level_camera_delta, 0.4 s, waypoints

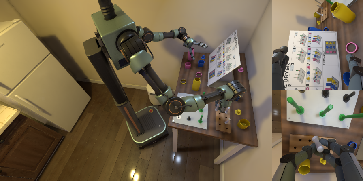R 351 842 438, -2 99 14, 15 -14 98, 0, tips 0 -9 143, 12 11 146, -12 -1 142. L 353 778 919, 49 44 -76, -46 87 20, 126, tips 0 75 145, 12 -74 147, -12 -74 147. Base. Camera 994, -18 77 61, 97 23 0

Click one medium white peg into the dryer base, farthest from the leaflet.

R365492524501500501500t500515493i500482492m500494497 L500500500500500500500 B500500500
